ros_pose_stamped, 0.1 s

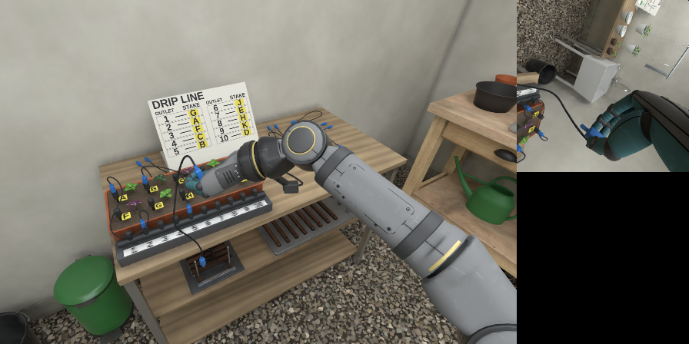R 472 46 1217, 87 23 -44, -31 94 -13, 8, tips 13 28 104, 18 48 105, 4 48 105. Base. Camera 73 107 1544, 71 -32 -63, -41 -91 0
pose: {position: {x: 0.4719, y: 0.0458, z: 1.2166}, orientation: {x: -0.168, y: 0.831, z: 0.030, w: 0.530}}
gripper: {position: 0.0078}
thumb: {thumb_x: 0.0135, thumb_y: 0.0277, thumb_z: 0.1039}
index: {index_x: 0.0182, index_y: 0.0479, index_z: 0.1054}
middle: {middle_x: 0.0040, middle_y: 0.0482, middle_z: 0.1051}
base: {forward: 0.0000, left: 0.0000, turn_left: 0.000}

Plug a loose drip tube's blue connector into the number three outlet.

pose: {position: {x: 0.4773, y: 0.0477, z: 1.1704}, orientation: {x: -0.138, y: 0.816, z: 0.033, w: 0.561}}
gripper: {position: 0.0000}
thumb: {thumb_x: 0.0143, thumb_y: 0.0436, thumb_z: 0.0980}
index: {index_x: 0.0172, index_y: 0.0375, index_z: 0.1013}
middle: {middle_x: 0.0041, middle_y: 0.0423, middle_z: 0.1022}
